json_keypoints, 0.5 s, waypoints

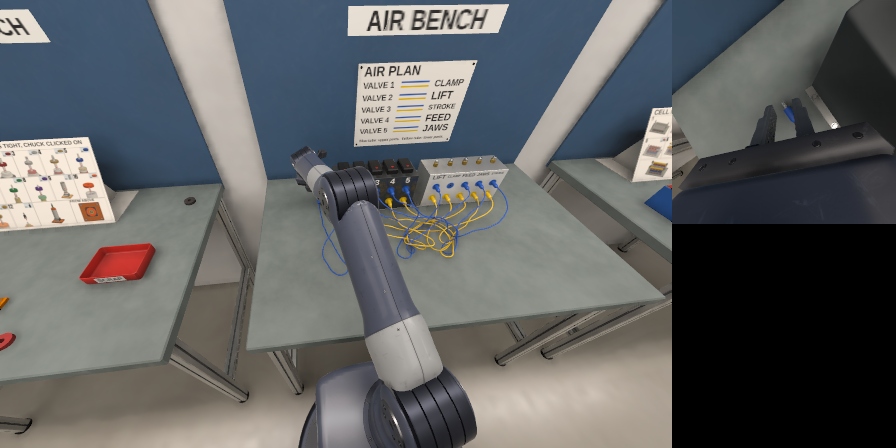R 783 130 63, 47 -16 -87, -33 -95 0, 26. Base. Camera 22 145 657, 69 -8 -72, -11 -99 0
{"arm": {"points": [725.9, 149.1, 167.2, 790.3, 151.0, 63.4, 775.4, 108.0, 63.4]}, "base": [0.0, 0.0, 0.000]}

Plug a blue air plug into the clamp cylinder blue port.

{"arm": {"points": [713.9, 137.1, 147.9, 775.8, 156.3, 44.0, 771.4, 108.0, 43.7]}, "base": [0.1, 0.0, 0.000]}
